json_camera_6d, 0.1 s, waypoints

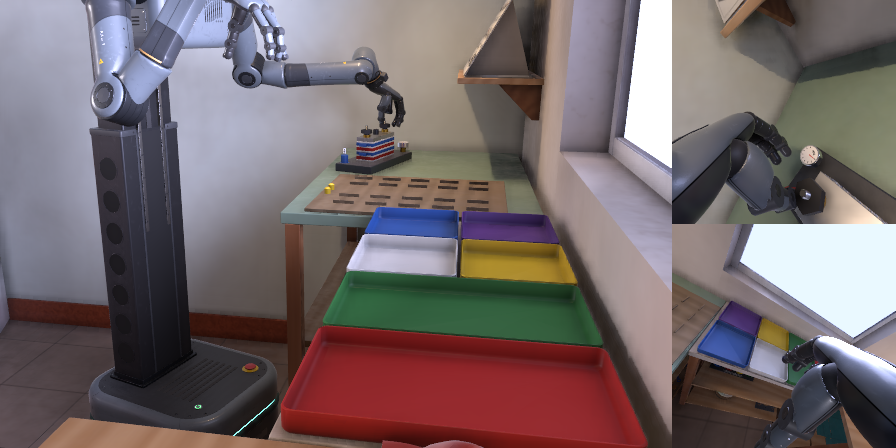R -155 -321 1238, 0 96 28, 88 13 -46, 96, tips 17 -13 122, 29 106 123, 6 107 125, -18 107 121. L 175 -325 2119, 0 96 28, -77 18 -61, 39, tips 11 -17 124, 26 -73 125, 6 -73 125, -13 -40 66. Base. Camera 1198, 0 -96 -28
{"right": {"position": [-0.155, -0.321, 1.238], "rotation": [0.474, -0.244, 0.846, 0.881, 0.131, -0.455], "gripper": 0.096, "thumb": [0.017, -0.013, 0.122], "index": [0.029, 0.106, 0.123], "middle": [0.006, 0.107, 0.125], "ring": [-0.018, 0.107, 0.121]}, "left": {"position": [0.175, -0.325, 2.119], "rotation": [0.635, 0.219, -0.741, -0.773, 0.176, -0.610], "gripper": 0.039, "thumb": [0.011, -0.017, 0.124], "index": [0.026, -0.073, 0.125], "middle": [0.006, -0.073, 0.125], "ring": [-0.013, -0.040, 0.066]}, "base": [0.000, 0.000, 0.000]}

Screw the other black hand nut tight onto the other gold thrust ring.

{"right": {"position": [-0.154, -0.319, 1.237], "rotation": [0.474, -0.244, 0.846, 0.881, 0.132, -0.455], "gripper": 0.096, "thumb": [0.017, -0.013, 0.122], "index": [0.029, 0.106, 0.124], "middle": [0.006, 0.107, 0.125], "ring": [-0.018, 0.107, 0.121]}, "left": {"position": [0.190, -0.317, 2.090], "rotation": [0.629, 0.218, -0.746, -0.777, 0.178, -0.604], "gripper": 0.032, "thumb": [0.020, -0.025, 0.123], "index": [0.026, -0.074, 0.125], "middle": [0.006, -0.073, 0.125], "ring": [-0.013, -0.041, 0.065]}, "base": [0.000, 0.000, -0.001]}
